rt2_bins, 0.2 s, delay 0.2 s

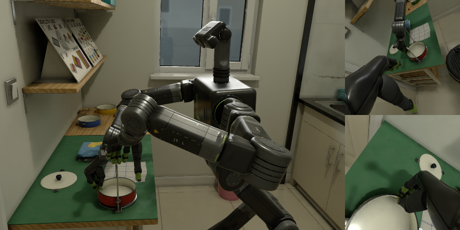R 501 21 46, -18 9 -98, 95 -25 -20, 0, tips 15 39 124, 21 50 125, 3 52 125, -13 47 122, -28 49 109. L 383 335 294, 0 0 -100, -35 94 0, 96, tips 15 12 123, 21 -106 124, 4 -106 125, -13 -107 122, -28 -104 102. Base. Camera 408 1094 700, -18 -93 -31, -98 18 3

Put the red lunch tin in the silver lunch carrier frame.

0 128 128 126 128 128 128 255 128 128 128 128 128 128 128 128 128 128 128 128 128 128 128 128 128 128 128 128 128 0 128 128 128 128 128 128 128 128 128 128 128 128 128 128 128 128 128 128
